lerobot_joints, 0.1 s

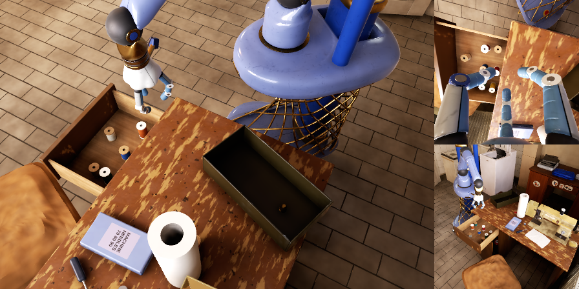R joints -22 33 -1 90 -2 62 -95, 511 164 255, -8 -7 -99, -46 89 -2, 45, tips 0 -30 147, 27 15 147, -27 15 147. Torso joints 466. Camera 521 802 978, -16 -52 -84, -96 29 0
{"j1.pos": -21.5, "j2.pos": 33.4, "j3.pos": -0.7, "j4.pos": 90.4, "j5.pos": -1.8, "j6.pos": 61.9, "j7.pos": -95.5, "grip.pos": 32, "thumb_x.pos": 0.0, "thumb_y.pos": -30.4, "thumb_z.pos": 146.7, "index_x.pos": 26.7, "index_y.pos": 15.4, "index_z.pos": 146.6, "middle_x.pos": -26.8, "middle_y.pos": 15.4, "middle_z.pos": 147.0, "t1.pos": 466.3}

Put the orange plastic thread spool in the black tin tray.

{"j1.pos": -18.8, "j2.pos": 37.2, "j3.pos": -1.6, "j4.pos": 87.3, "j5.pos": -2.9, "j6.pos": 62.0, "j7.pos": -98.2, "grip.pos": 32, "thumb_x.pos": 0.0, "thumb_y.pos": -30.9, "thumb_z.pos": 146.7, "index_x.pos": 26.8, "index_y.pos": 15.6, "index_z.pos": 146.5, "middle_x.pos": -26.8, "middle_y.pos": 15.5, "middle_z.pos": 146.9, "t1.pos": 466.3}
